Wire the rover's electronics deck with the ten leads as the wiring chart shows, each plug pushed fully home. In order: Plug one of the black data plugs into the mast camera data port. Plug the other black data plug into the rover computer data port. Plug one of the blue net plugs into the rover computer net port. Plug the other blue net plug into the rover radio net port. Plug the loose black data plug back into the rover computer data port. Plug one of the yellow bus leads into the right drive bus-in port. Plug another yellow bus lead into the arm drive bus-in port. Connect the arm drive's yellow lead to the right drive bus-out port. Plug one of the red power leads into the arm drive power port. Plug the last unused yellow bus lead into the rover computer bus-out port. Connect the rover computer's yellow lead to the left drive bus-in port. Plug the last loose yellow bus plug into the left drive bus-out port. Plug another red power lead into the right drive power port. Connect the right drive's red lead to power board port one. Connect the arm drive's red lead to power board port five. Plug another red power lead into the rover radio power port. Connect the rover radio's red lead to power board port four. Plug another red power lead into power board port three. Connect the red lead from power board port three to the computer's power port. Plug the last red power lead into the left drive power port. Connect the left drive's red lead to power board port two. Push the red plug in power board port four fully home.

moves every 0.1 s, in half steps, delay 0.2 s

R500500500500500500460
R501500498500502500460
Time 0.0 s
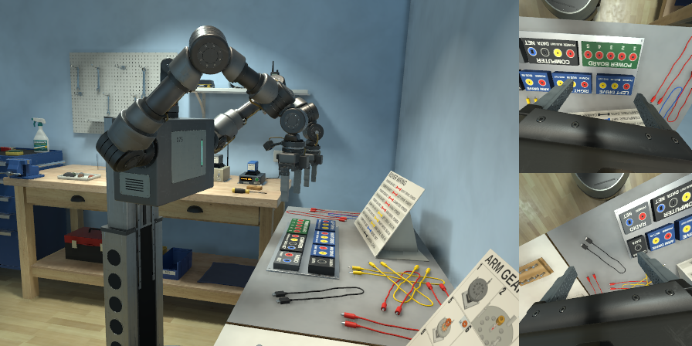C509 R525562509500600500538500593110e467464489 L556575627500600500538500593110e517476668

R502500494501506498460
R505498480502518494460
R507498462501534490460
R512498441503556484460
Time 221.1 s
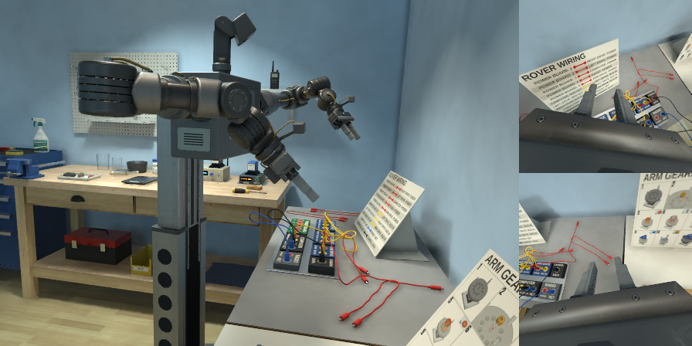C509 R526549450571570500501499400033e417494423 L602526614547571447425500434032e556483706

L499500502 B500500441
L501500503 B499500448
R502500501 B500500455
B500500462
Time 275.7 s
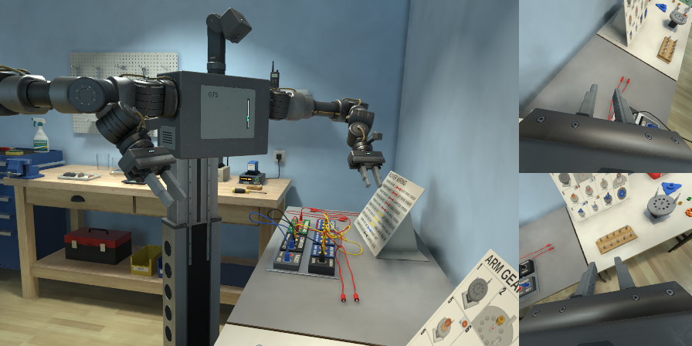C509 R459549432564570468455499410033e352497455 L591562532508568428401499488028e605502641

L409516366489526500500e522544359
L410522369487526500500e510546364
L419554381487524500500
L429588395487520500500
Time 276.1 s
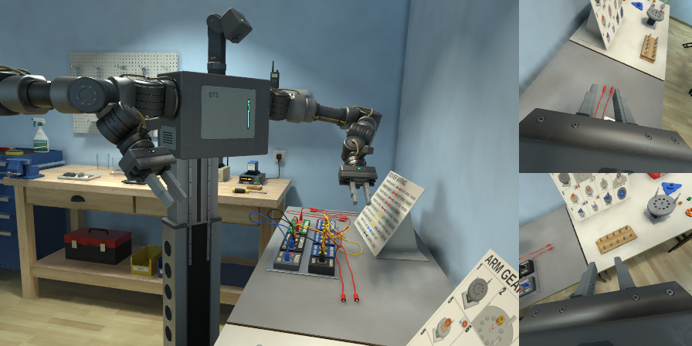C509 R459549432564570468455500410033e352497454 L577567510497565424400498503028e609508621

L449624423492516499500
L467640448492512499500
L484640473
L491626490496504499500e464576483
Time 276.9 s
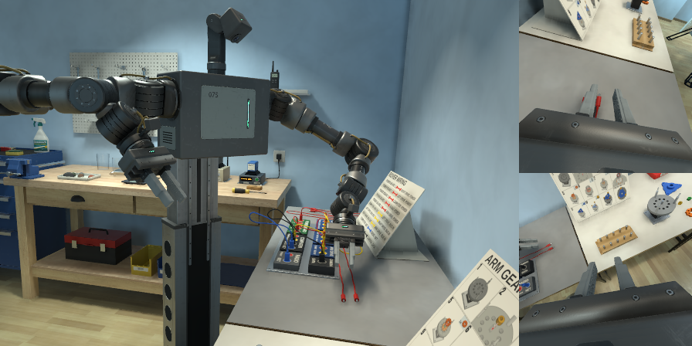C509 R459549432564570468455500410033e352497455 L562608489485558420402500518028e599539596

L503512503
hold
hold
hold
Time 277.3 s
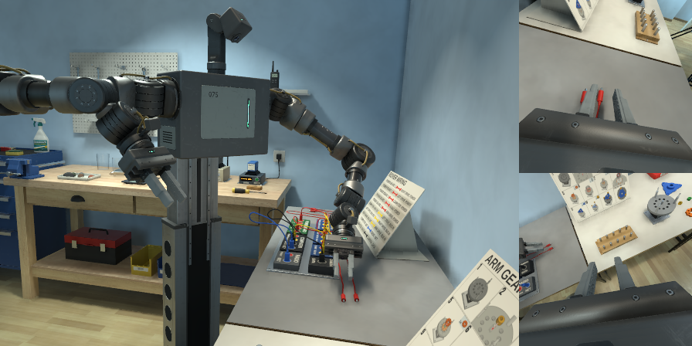C509 R459549432564570468455500410033e352496455 L562615489485557420402500519028e596544596

L501508492499498502500
L502520484499496502500
L502534482
L503544484500496500500
L503546491
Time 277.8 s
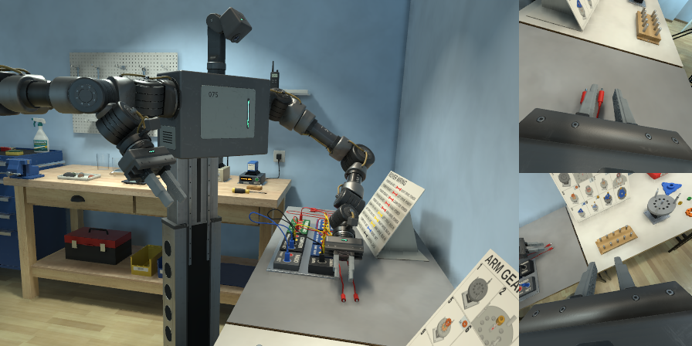C509 R459549432564570468455500410033e352496455 L563616488485557419402500518028e595545594

L501544496
L501532498
L500520500
hold
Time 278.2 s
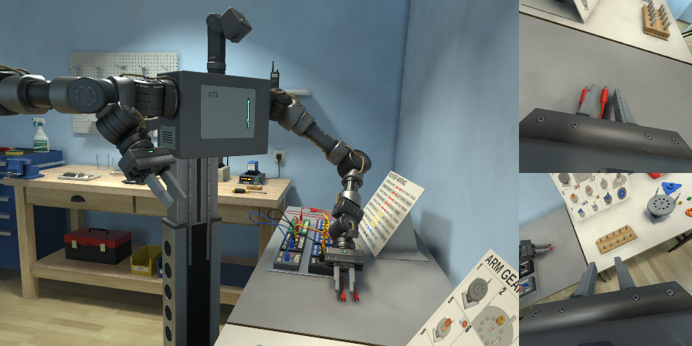C509 R459549432564570468455500410033e352496455 L563625486487557419401499516028e591550591

hold
L500500500
hold
hold
L499500502500500500472
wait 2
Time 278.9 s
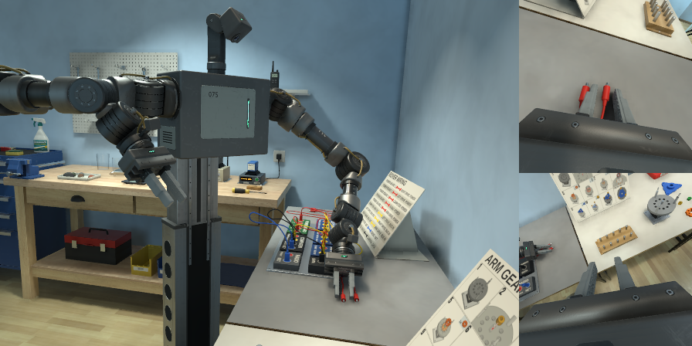C509 R459549432564570468455500410033e352496455 L563627485487557419401500516028e590551591

hold
hold
hold
L501492498
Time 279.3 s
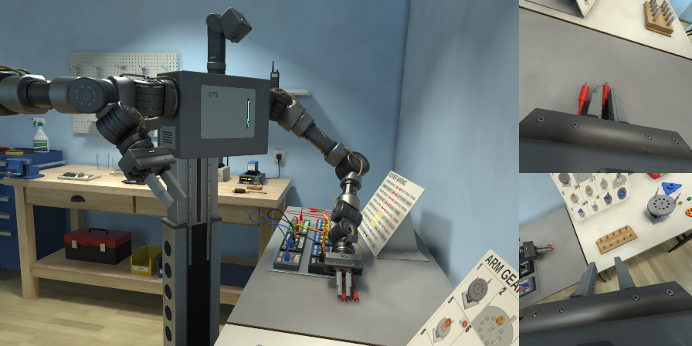C509 R459549432564570468455500410033e352496455 L563628486487557419401500516011e590551591

L499478497
L500452500
L499426502
L503412503502500501500
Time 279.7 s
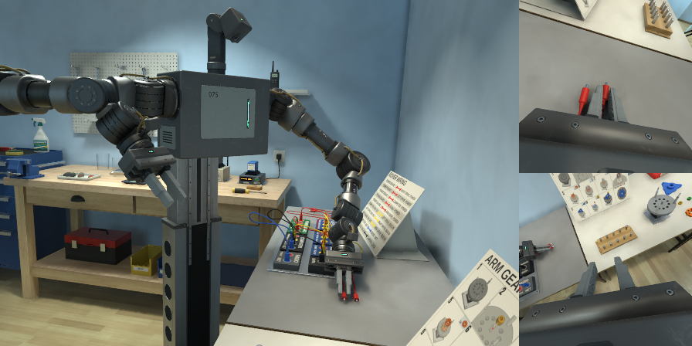C509 R459549432564570468455500410033e352496455 L563624485487557419401500516011e591550591

L506416502503500499500
L506410502507500498500
L503392503509500499500e541424497
L493370508518502498500
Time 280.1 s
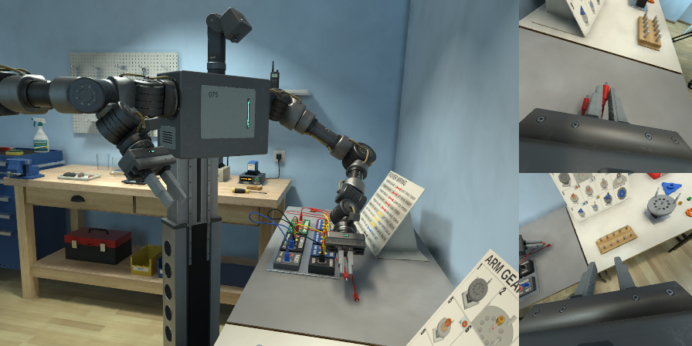C509 R459549432564570468456500410033e352496455 L564610486487558420401500515011e596543594

L482358521529502495500
L463364544543502492500
L445382572557502488500e512334392
L429408600571502485500e484322357
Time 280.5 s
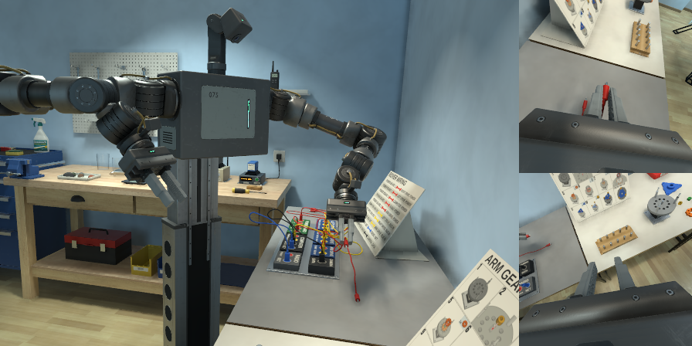C509 R459549432564570468455500410033e352497455 L562585489488568428401500516011e604526591

L419438622581502482500e445316335
L414468637588502480500e411318331
L412488649590502479500e379328337
L414506654591500481500e367386354
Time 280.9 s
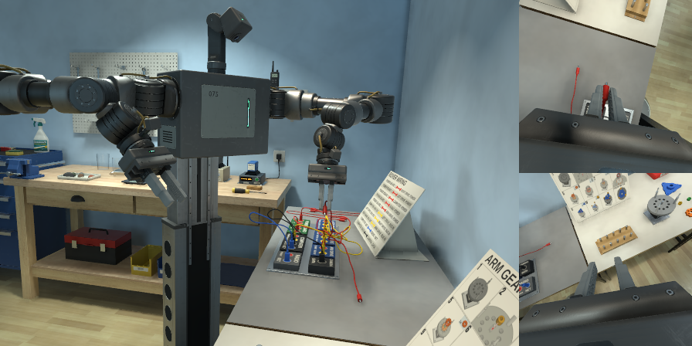C509 R459549432563570468455500410033e352496455 L547569508493593463402500518011e603495569

L414528650589500482500e363458365
L419556635586500484500e366526373
L431584613581502486500e375584386
L449612584565502491500
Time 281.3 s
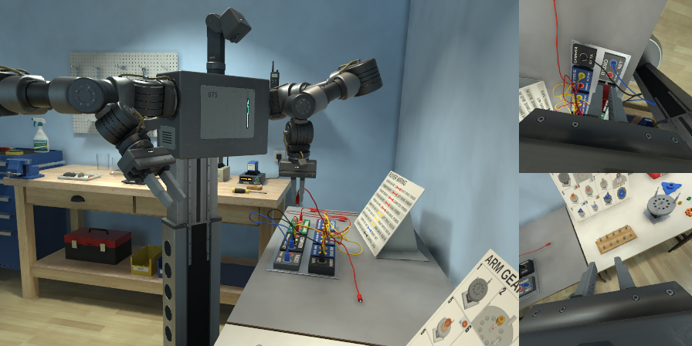C509 R458549432564570468455500410033e352496454 L531572535505598519402502520011e581473541

L468638550542500494500
L488646521520500496500e459650479
L500644506e470634496
L506616500e478596503
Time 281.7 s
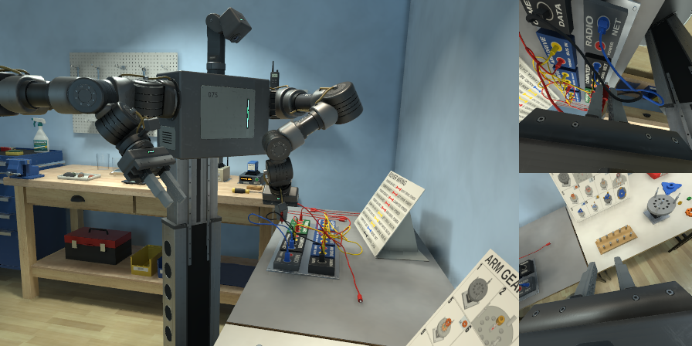C509 R458549432564570468455500410033e353496454 L522594549511583555402500520011e561493524

L511578498498500499500
L520544496
L534518495
L537506492
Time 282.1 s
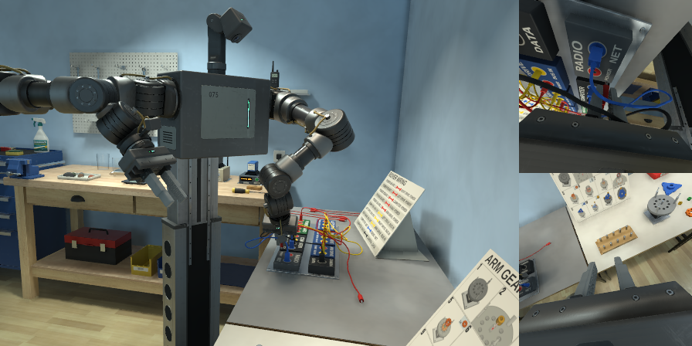C509 R459549432564570468455500410033e352496455 L524615549512582556402500520011e557514524

L530500493
L516500497
hold
L500500500
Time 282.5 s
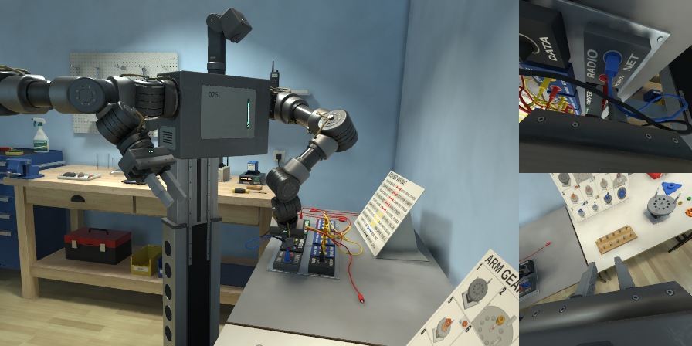C509 R459549432564570468455500410033e352496455 L529615548512582556402500520011e559514525

hold
hold
hold
hold
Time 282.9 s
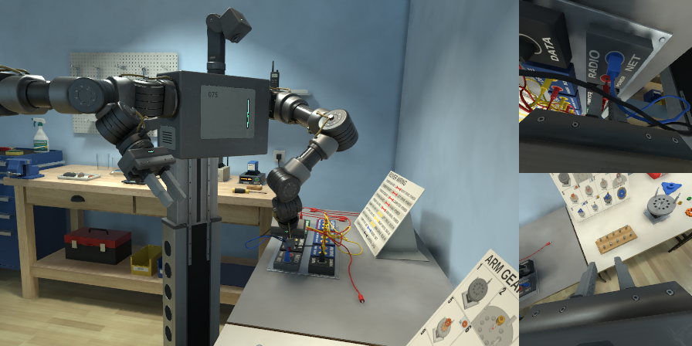C509 R458549432564570468455500410033e352496455 L530615548512582556402500520011e560514526

L500502500
L500504500500502500500
L500508500
L498510499
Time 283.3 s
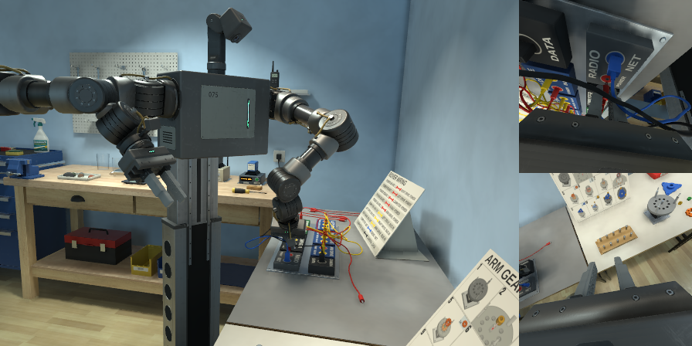C509 R459549432564570468455500410033e352496455 L530616548512582556402500520011e560514526

L498512499
L500512500
L500512500
L500514500
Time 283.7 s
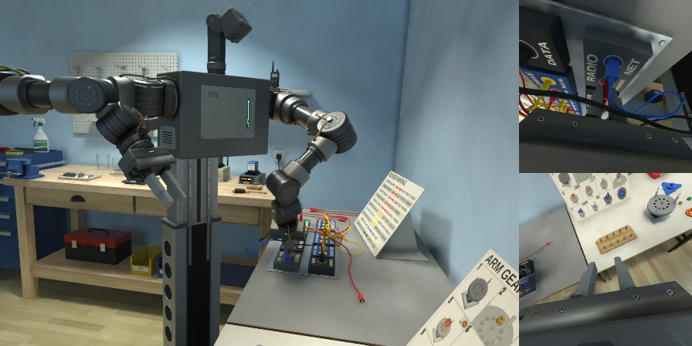C509 R459549432564570468455500410033e352496455 L529618548512582556402500521011e559515525

L498516499
L498516499
L498518499
L499520497
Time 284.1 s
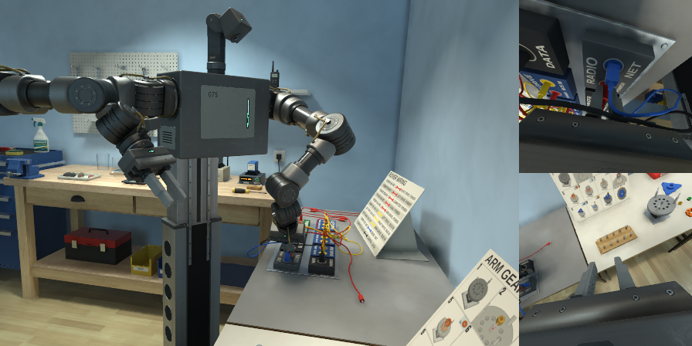C509 R458549432564570468456500410033e352496455 L530619548513582556402501521011e558516525

L500500500500500500500
L498500499497500501500
hold
hold
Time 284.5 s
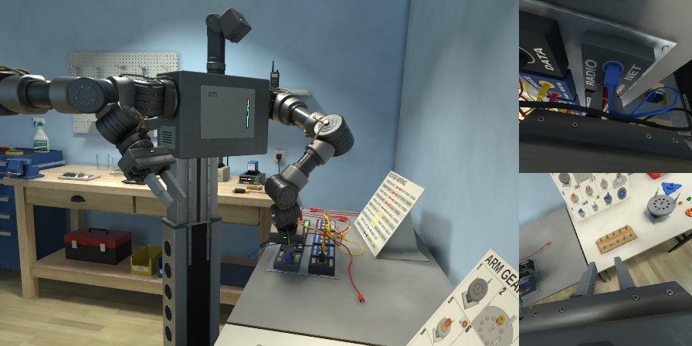C509 R458549432564570468455500410033e352496455 L530620548513581557402501522011e557517525

hold
hold
L498500499499498502518
hold
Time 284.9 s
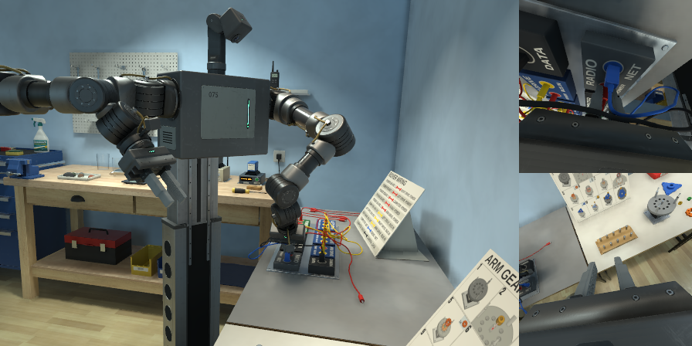C509 R459549432564570468455500410033e352496455 L530620548513582556402501522011e558517525

L498500499
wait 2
L501496498
L500490494
L498474482
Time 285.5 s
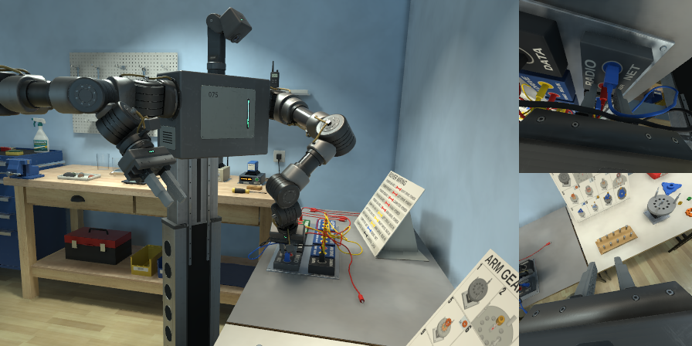C509 R459549432564570468455500410033e352496455 L529620548512582556402500521029e558517526

L493460472
L490452467
L490452467
L493456477
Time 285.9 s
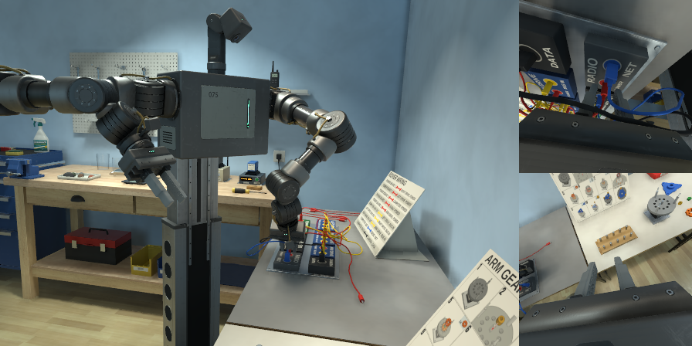C509 R459549432564570468455500410033e352496455 L529614544512582556402500521029e557512524

L498458487499498497500
L502440494496492494500
L503416497492486493500
L513392492484470486500e543398521
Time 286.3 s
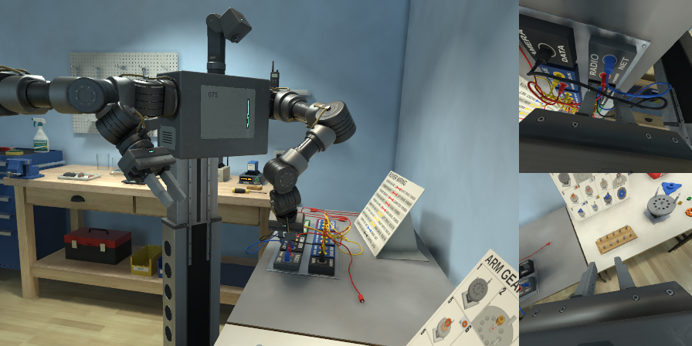C509 R458549432564570468455500410033e352496455 L527607540512582556402500520029e557507523

L525378483474452476500e547366529
L536382470467432467500e555366543
L543400462461420465500e557392554
L548428453458410468500e561426562
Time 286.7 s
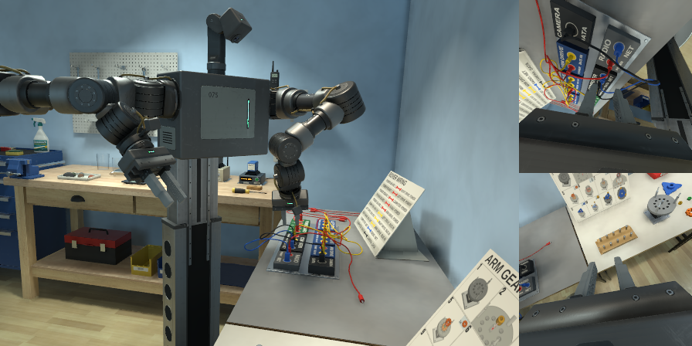C509 R459549432564570468456500410033e352496455 L531585538510588547401514496029e567482528

L554444443457406472500
L557464439459404479500
L557474439461404484500
L560482436462402489500
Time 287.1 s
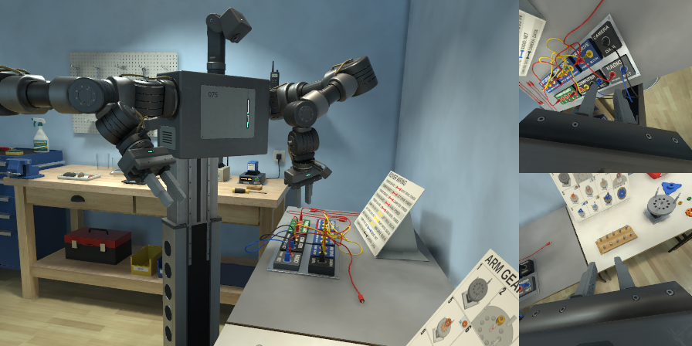C509 R458549432564570468456500410033e352497455 L538572530508595529420523444029e576472537

L559488434462404493500
L562494433462402499500e549508555
L560502432463402504500e549522553
L558510431463400510500e551544554
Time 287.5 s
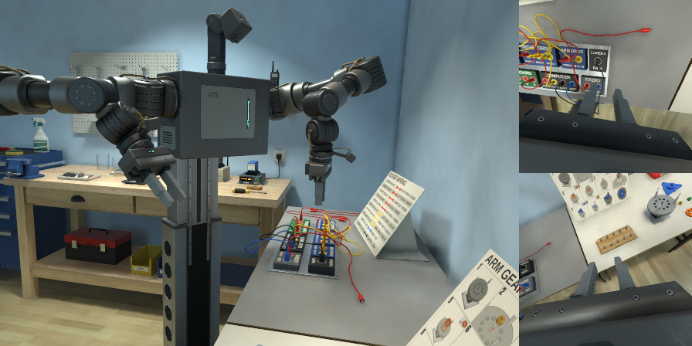C509 R459549432564570468456500410033e352496455 L551568516504600505480505402029e589471551

L555518434462402517500e546556550
L557526435462402523500
L553532438465406528500
L550546441465406532500
